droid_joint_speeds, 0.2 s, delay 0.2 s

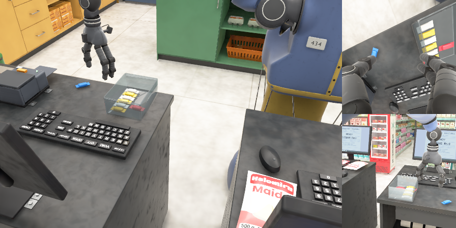R joints 24 120 -39 101 -70 25 27, 410 -872 121, 4 0 -100, 45 89 2, 112, tips 0 -71 177, 15 64 178, -15 63 178. Torso joints 517. Camera 1312 -305 676, -77 -22 -60, -29 96 2

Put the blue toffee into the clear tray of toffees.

[-0.32, -0.05, -0.12, -0.40, 0.24, 0.13, 0.28, 0.46, 0.000, 0.027, 0.000, 0.000, -0.033, 0.000, 0.000, -0.034, 0.000, 0.010]
